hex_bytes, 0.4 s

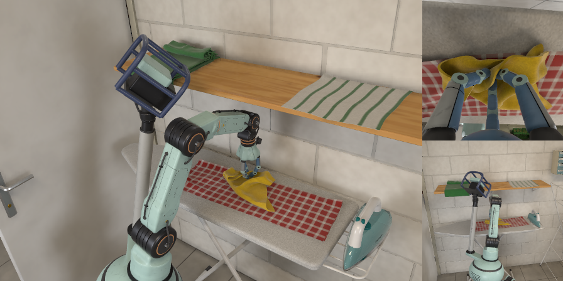R 88 953 1333, 0 100 0, 43 0 -90, 7, tips 0 -13 147, 7 4 147, -11 6 147. Camera 1866, -4 50 86, 100 7 0

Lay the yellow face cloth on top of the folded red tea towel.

800800800800800800FFF8008488017C17DF8008507DE7FB
